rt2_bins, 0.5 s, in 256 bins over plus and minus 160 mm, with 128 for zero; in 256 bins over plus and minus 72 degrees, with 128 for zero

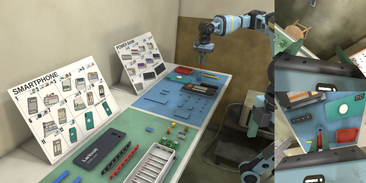R 363 -484 947, 0 0 -100, 93 -36 0, 11. L 290 389 1041, 0 0 -100, -25 97 0, 110. Base. Camera 529 855 1418, 16 -87 -46, -98 -17 0

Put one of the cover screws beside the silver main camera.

0 126 134 142 128 128 151 240 128 128 128 128 128 128 0 128 128 128
